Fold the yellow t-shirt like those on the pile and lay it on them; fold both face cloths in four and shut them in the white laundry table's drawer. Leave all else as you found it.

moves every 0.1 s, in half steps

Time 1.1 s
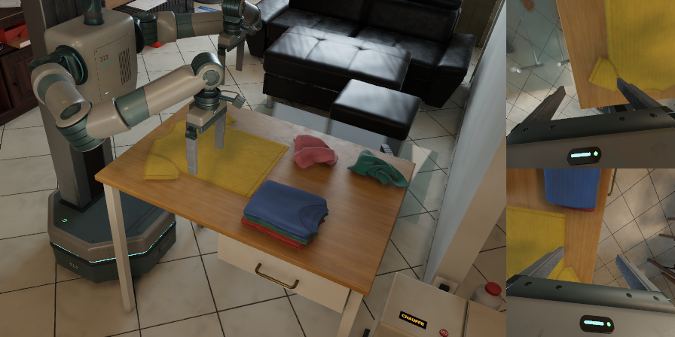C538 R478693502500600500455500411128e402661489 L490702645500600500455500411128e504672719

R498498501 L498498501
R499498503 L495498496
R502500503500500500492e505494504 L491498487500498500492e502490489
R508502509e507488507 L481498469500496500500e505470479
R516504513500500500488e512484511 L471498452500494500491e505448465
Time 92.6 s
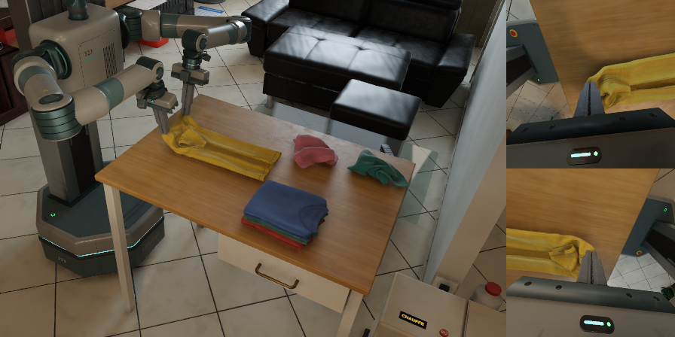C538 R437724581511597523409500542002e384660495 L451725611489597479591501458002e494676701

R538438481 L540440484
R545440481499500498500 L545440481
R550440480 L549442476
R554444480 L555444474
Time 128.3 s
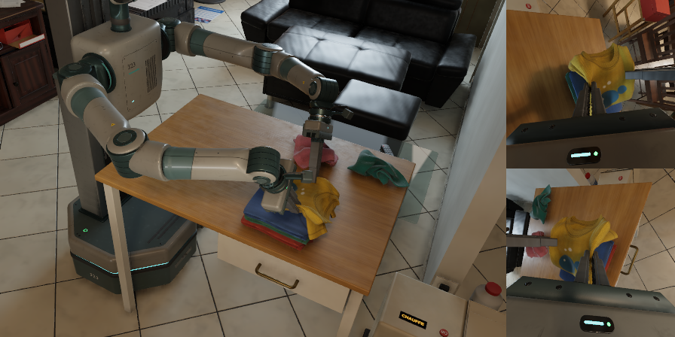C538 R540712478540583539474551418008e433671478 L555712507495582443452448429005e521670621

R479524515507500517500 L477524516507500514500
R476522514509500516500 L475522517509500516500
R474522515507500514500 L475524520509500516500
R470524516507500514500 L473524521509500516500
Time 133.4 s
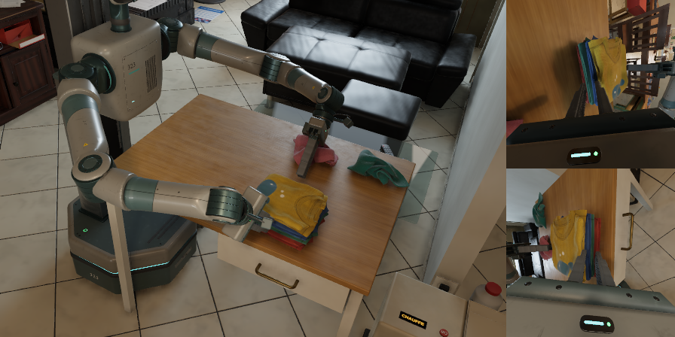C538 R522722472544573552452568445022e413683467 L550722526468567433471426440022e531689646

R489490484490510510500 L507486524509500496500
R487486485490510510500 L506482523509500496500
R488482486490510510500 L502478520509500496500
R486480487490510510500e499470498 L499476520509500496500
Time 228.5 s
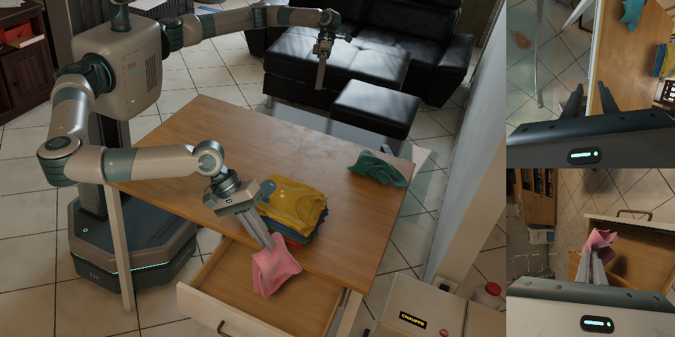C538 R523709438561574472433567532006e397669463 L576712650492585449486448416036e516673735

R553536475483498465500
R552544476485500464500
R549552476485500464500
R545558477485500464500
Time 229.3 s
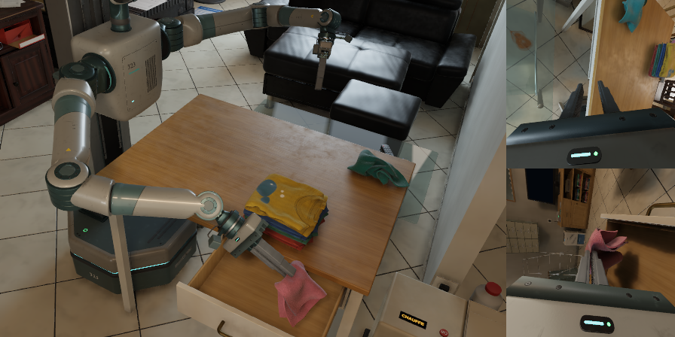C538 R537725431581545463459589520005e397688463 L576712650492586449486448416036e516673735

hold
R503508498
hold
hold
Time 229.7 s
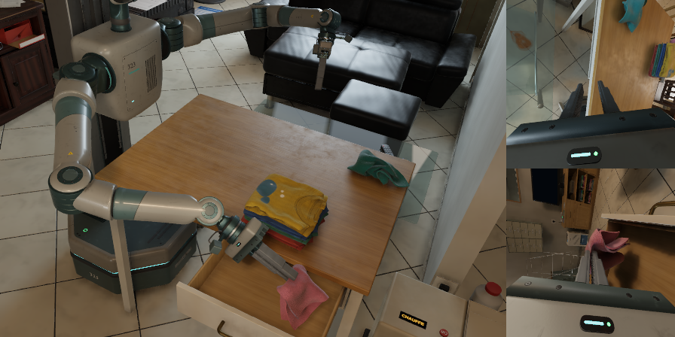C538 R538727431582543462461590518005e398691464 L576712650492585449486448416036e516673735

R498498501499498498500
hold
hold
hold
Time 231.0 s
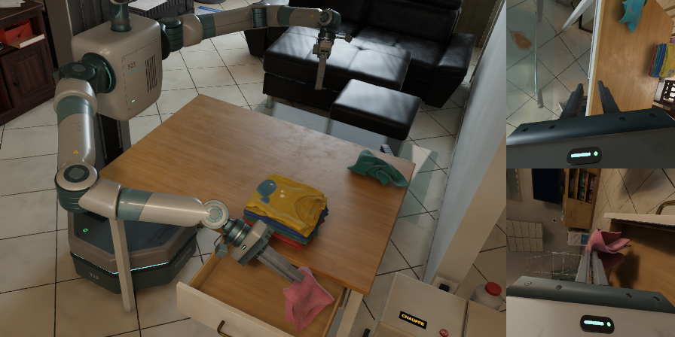C538 R543727429583542463461591517005e402690464 L576712650492586449486448416036e516673735

R549510486
R544514487
R535518488
R523524491
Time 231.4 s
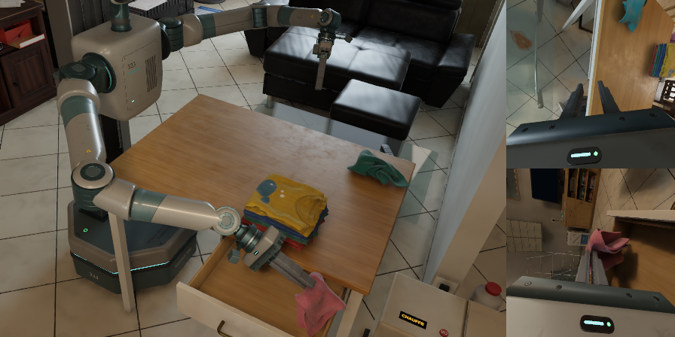C538 R550730427583542463461591517005e410691467 L576712650492586449486448416036e516673735

R511528495501502502500
R499538503
R490544507502500503500
R481550511503500505500
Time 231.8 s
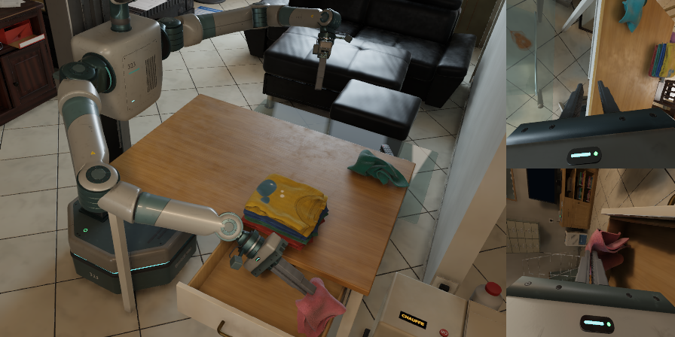C538 R550737427582544463460590518005e412693468 L576712650492585449486448416036e516673735

R475548513503500508500
R470544516503500508500
R466542518504500509500
R464540518504500509500
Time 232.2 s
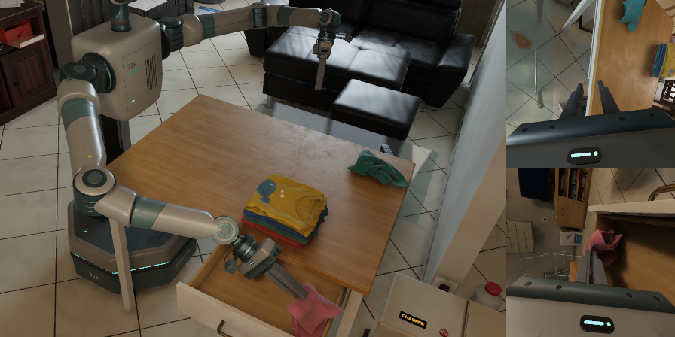C538 R546744429580548463456588520005e410696468 L576712650492585449486448416036e516673735

R463536521505500511500
R463532521504500509500
R465526519506500508500
R473518517
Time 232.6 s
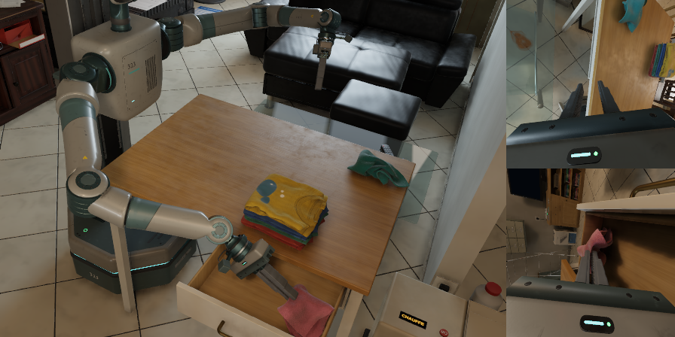C538 R540749432577553464452585522005e406697467 L576712650492585449486448416036e516673735

R479512512503500505500
R486506507
hold
hold
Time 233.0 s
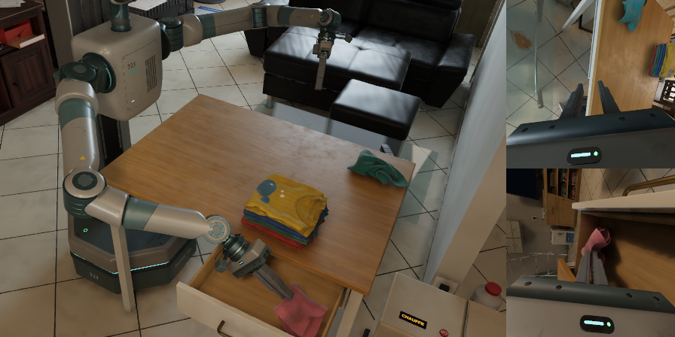C538 R538750433576554465451584523005e404697466 L576712650492585449486448416036e516673735

hold
hold
hold
hold
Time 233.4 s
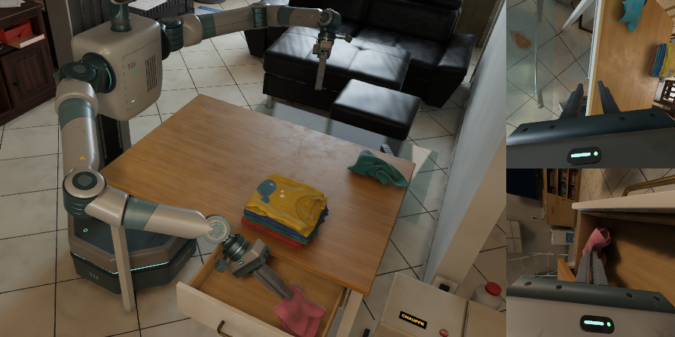C538 R538750433576554465451584523005e404697466 L576712650492585449486448416036e516673735

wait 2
R493502505501500502500
R484506509502500503500e501492497
R470514513504500509500
R461520517506500513500
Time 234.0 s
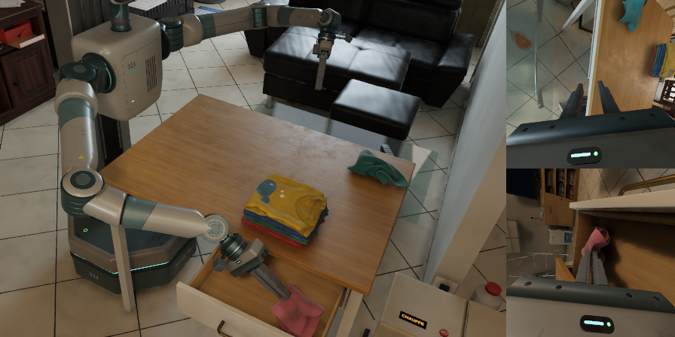C538 R536752435575557465449582524005e403696466 L576712650492585449486448416036e516673735

R457528522507498517500
R460530523508498519500
R465532519508500519500
R471532518511500519490
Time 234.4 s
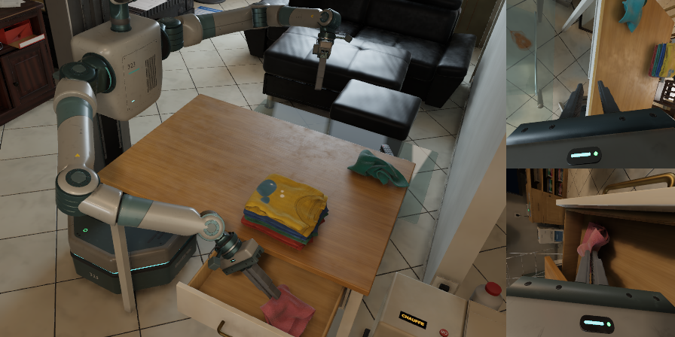C538 R530757438569565468441576527005e400694465 L576712650492585449486448416036e516673735

R474534515509500520500
R476534514509500520500
R478532510509500520500
R481528508509500520500
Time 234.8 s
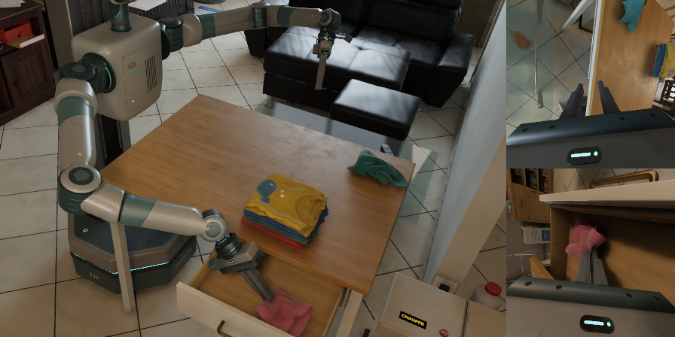C538 R527762440562573472433568531004e402692465 L576712650492585449486448416036e516673735

R485526506508500519500
R488522504507500517500
R492516503507500514500
R496510501505500511500
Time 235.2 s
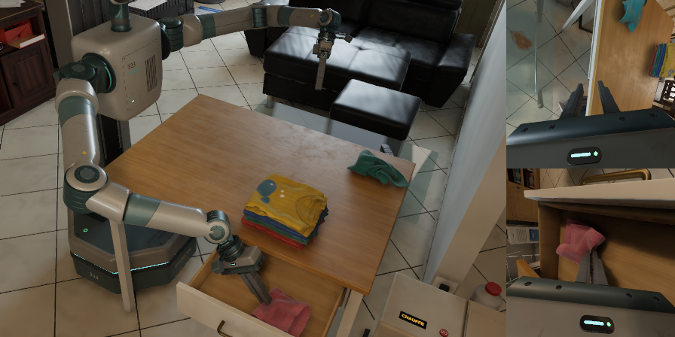C538 R525766440555580475428560533004e405692466 L576712650492586449486448416036e516673735

hold
hold
hold
hold
R498498501500500500514
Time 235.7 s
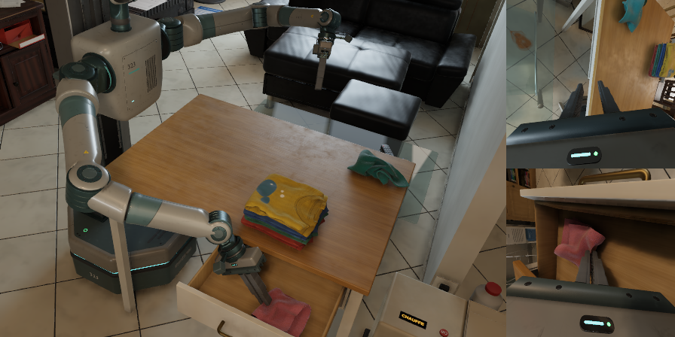C538 R525766440554581476427559534004e407692466 L576712650492585449486448416036e516673735

R498498501500500500505
hold
R497498499500500500508
hold
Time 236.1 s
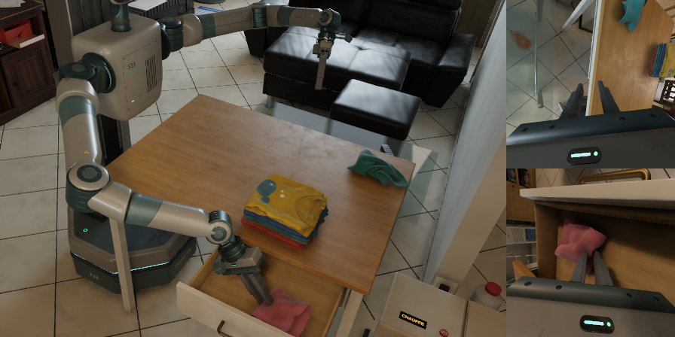C538 R525767440553581476426559534017e407692466 L576712650492585449486448416036e516673735

hold
R498498501500500500508
hold
hold
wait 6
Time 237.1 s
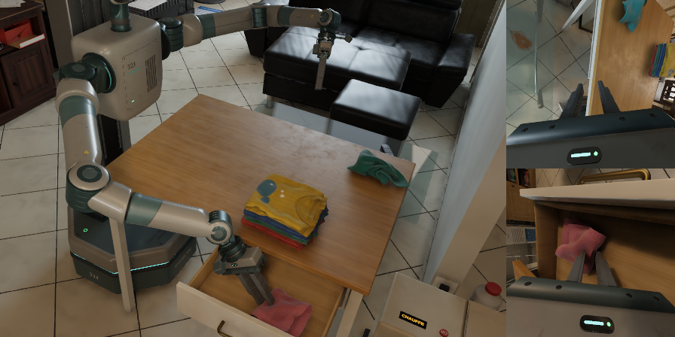C538 R525767440553581476426559534025e407691466 L576712650492585449486448416036e516673735

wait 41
R494492502
R487484506
R478472510
R472458512501500502500
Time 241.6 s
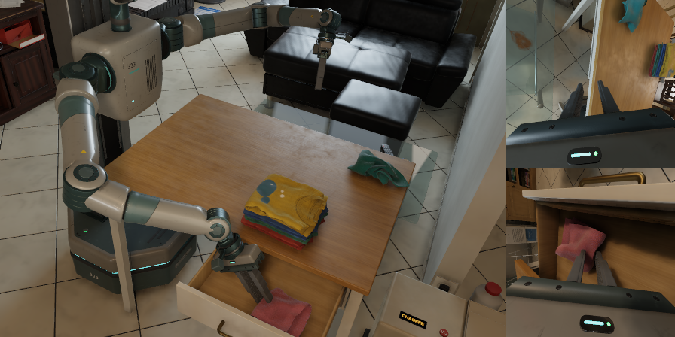C538 R523764441553581475426559534025e405691465 L576712650492585449486448416036e516673735

R472446512502500503500
R477436509505500507500e493460493
R483428504505500511500
R488420501506500513500
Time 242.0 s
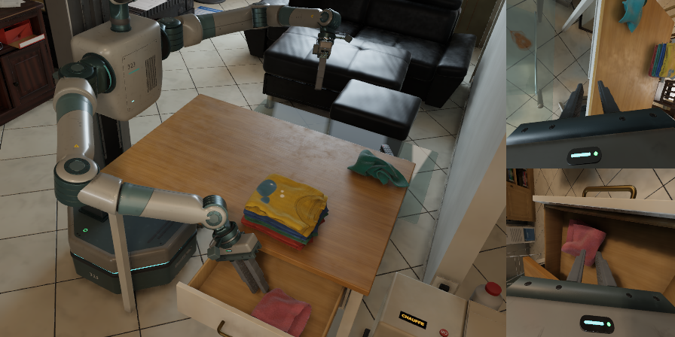C538 R520754442550583477424555535025e402685464 L576712650492585449486448416036e516673735

R492414498506500513500
R495410496506500513500
R498416497505500511500
R497432499504500509500
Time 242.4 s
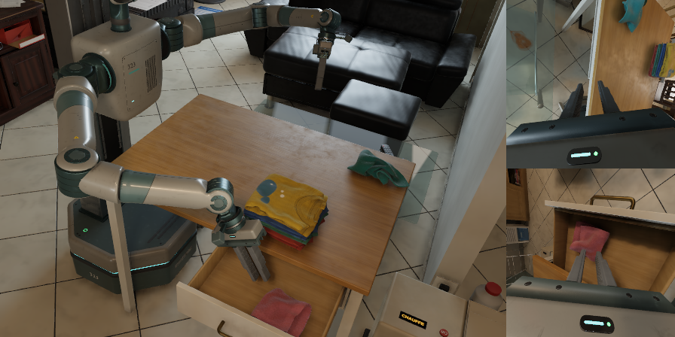C538 R519741442545587480421549537025e404678464 L576712650492585449486448416036e516673735

R497454499
R498474501502500503500
hold
hold
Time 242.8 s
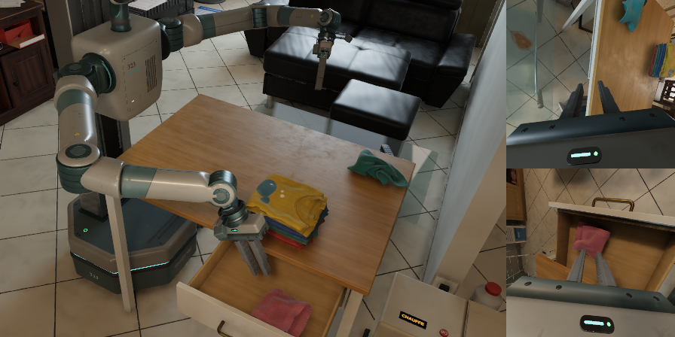C538 R519737442543588481420547537025e405675464 L576712650492585449486448416036e516673735

hold
R495508496
R492520491501500502492
R486540483501500504500
R484556477502500506495
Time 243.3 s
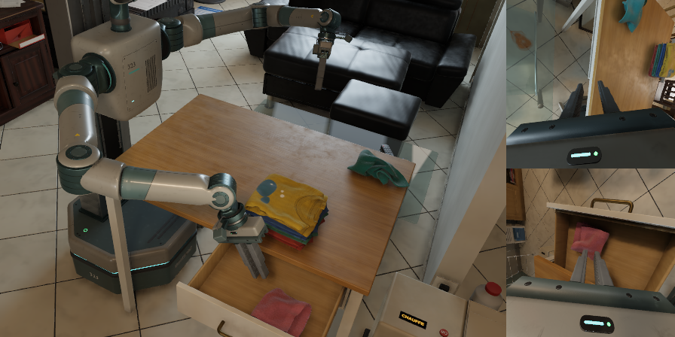C538 R518739440542589481420546537017e405676464 L576712650492585449486448416036e516673735

R486568476502500506500
R489574476502500506497
R492574481503500505500
R493576486503500505500
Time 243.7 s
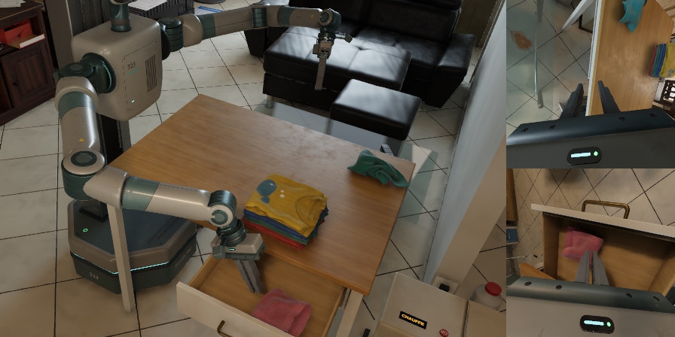C538 R517751437539590482418543538007e407681465 L576712650492585449486448416036e516673735

R498574489
R503570491
R507558493499500503500
R510544493
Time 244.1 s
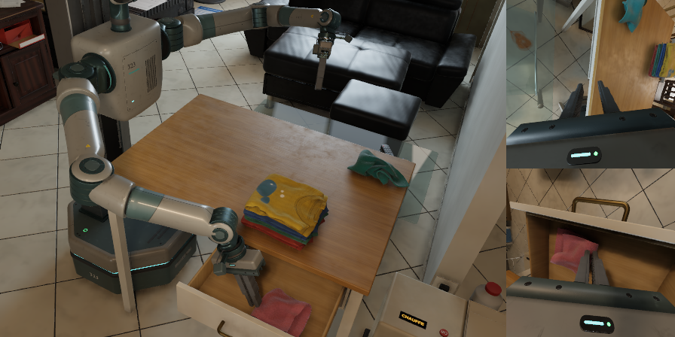C538 R517762435537591484417541538007e410687467 L576712650492586449486448416036e516673735

R512526492
R514512493
R519504489499500498497
R524502489
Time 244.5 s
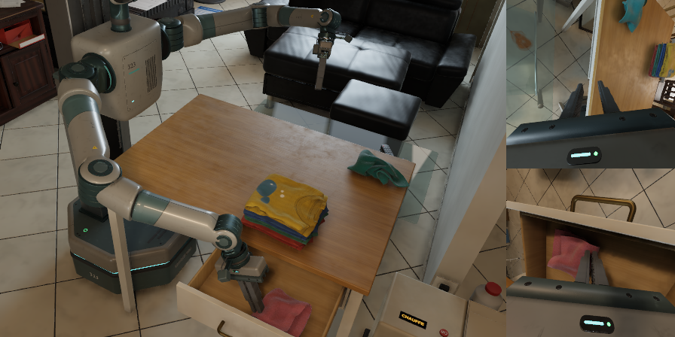C538 R520766434537592483417540538000e414689468 L576712650492585449486448416036e516673735

R527502486499500498508
R530500484
R531498481
R530496484
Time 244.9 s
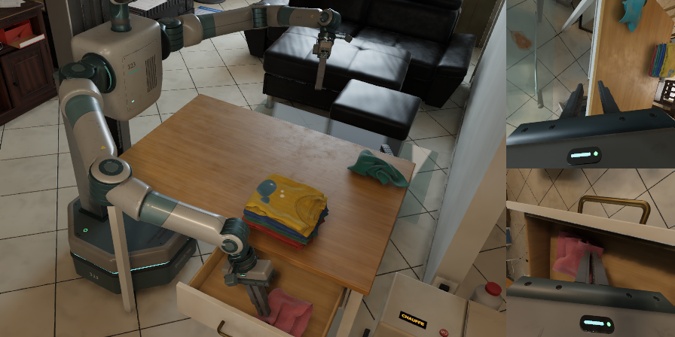C538 R524766431537591483417541538006e420690471 L576712650492586449486448416036e516673735

R527496486
R519496489
R514486495500500500500
R506470498
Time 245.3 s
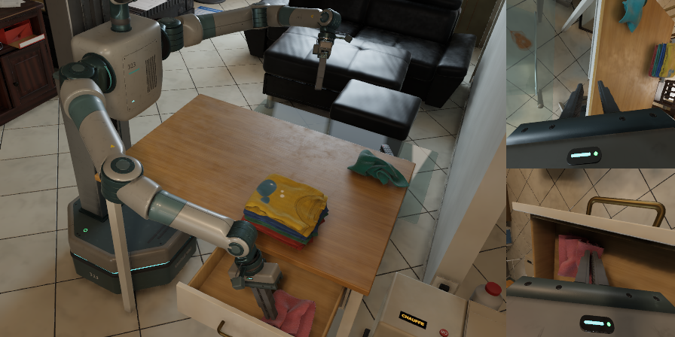C538 R528766429537591483417541538006e426690474 L576712650492586449486448416036e516673735

R505444504
R500424507499500498509
R494412512
R485406517499500498514
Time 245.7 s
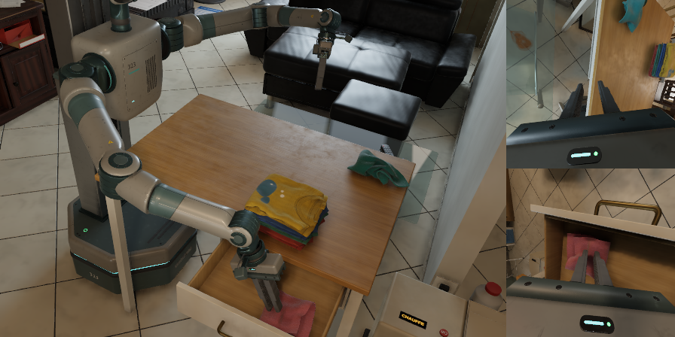C538 R529756430537591483417541538015e425685473 L576712650492585449486448416036e516673735

R475406524501500497500e457448476
R467406533501500497500
R456408535499500496500
R450414537498500497508
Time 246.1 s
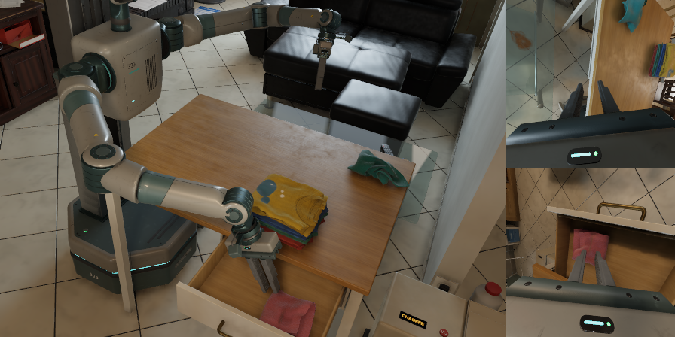C538 R525741434539590482418543538022e416677468 L576712650492585449486448416036e516673735

R452430533
R460448530
R475468520
hold
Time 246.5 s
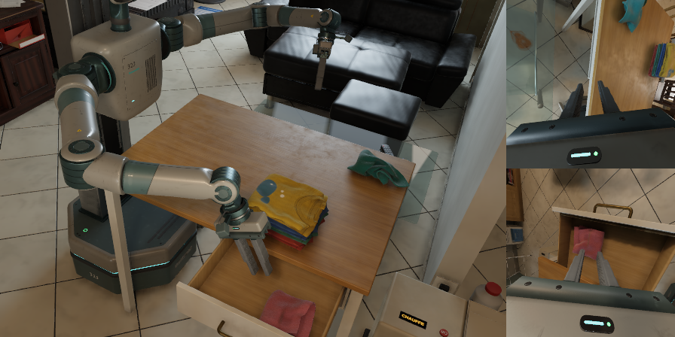C538 R518732439540590481418544537030e407672465 L576712650492585449486448416036e516673735

hold
hold
hold
R496494501 L498496497500498500500
R495490503502498499500 L500496493501496502500
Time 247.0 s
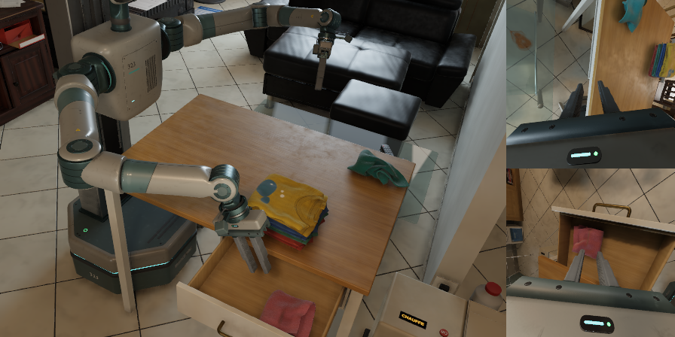C538 R518731439540590482418544538030e407672465 L576712650492585449486448416036e516673735

R492482506502496499500 L501496484502492503500
R488474508502494499500 L503494476502490503500
R485464510502494499500 L505494465503486505500
R482454513502492499500 L507490457505482507500
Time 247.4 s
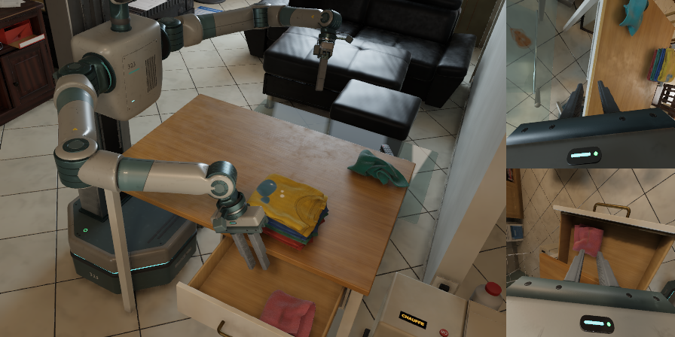C538 R517728440541590483418544536030e405671464 L577711647493586449492449414036e517672733

R479444515502490499500 L509490450506476508500
R477438516503486498504 L512486443506472508500
R476432519502486496500 L514486437505468511500
R473430521503484498500 L516484431505466511500e531476442
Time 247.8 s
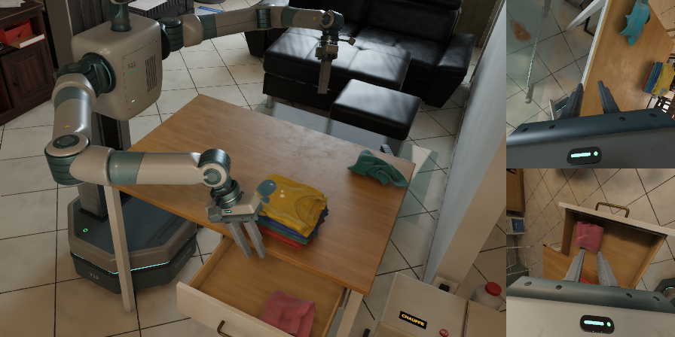C538 R513719443543590487416544531030e401668463 L579710638495587451506452413036e521671727

R473426524503484498500 L517488425506464513500
R472424527503482498500e479472498 L517490425508462512500
R472426529503482498500 L515488424509460513500
R471428532503480498500 L514488425509460513500
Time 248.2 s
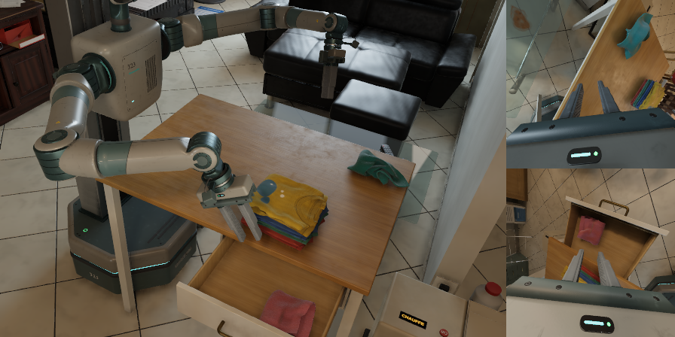C538 R509708447545589492414545524034e396664463 L582708626498589454528457414036e525667718

R468436534503480498500 L515488427507460514500
R467442537503480498500 L514492429507460514500
R467450540503482498500 L517494433507458514500
R467456540505482497506 L517498433509458513504
